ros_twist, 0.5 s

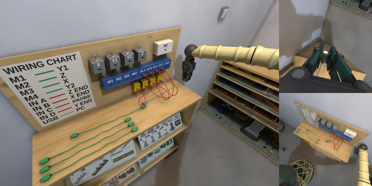R 775 -684 840, 0 -16 -99, -100 -1 0, 19. Camera 278 96 1387, 64 -42 -64, -55 -84 1

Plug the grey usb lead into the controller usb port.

twist: {linear: {x: -0.008, y: -0.096, z: 0.000}, angular: {x: 0.01, y: -0.02, z: -0.02}}
gripper: {position: 0.000}
